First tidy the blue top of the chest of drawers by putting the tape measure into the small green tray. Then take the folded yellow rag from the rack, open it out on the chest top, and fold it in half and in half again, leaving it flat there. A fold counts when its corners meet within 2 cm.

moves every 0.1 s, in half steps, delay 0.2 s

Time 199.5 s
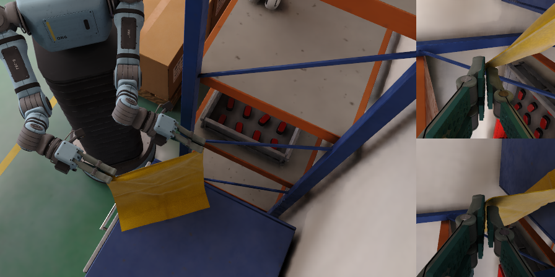C566 R451759331590521461481598509002e383785396 L515757355590536476466593509001e457769419

R503456488499508496500 L509458490495500486500
R503466490499508496500 L508468492497500489500
R500480494499506498500 L507478496498500493500
R499490498
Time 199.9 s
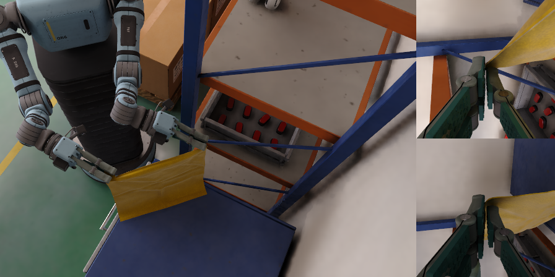C566 R453749328588518456484598509002e385779395 L516747353593527475474596507001e458764418

hold
R496500499
hold
hold
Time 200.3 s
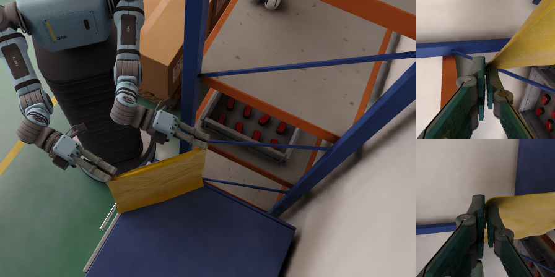C566 R453747328587517455485599509002e386779395 L517745353593525474476597506001e458764418

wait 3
R498488499498502499500 L504488501501500498500
R502474501 L504474501499500496500
R505460503499502498500 L507464504499498496500
R509458505 L509464505499498496500
R514468502499504498500 L516470502499500496500
